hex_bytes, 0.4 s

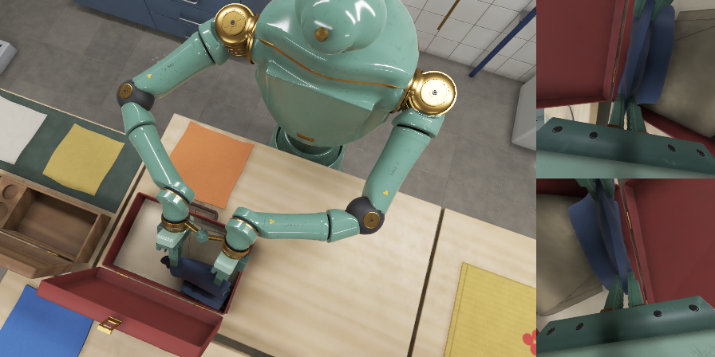R -250 943 55, -14 73 -67, -28 -68 -68, 9. L -129 945 6, -36 74 -57, 29 67 68, 6. Base. Camera 1060, 0 96 29, 100 0 0

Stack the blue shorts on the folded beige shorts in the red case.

80A6B07827D5807804EFA81994479882C804805F57800800800
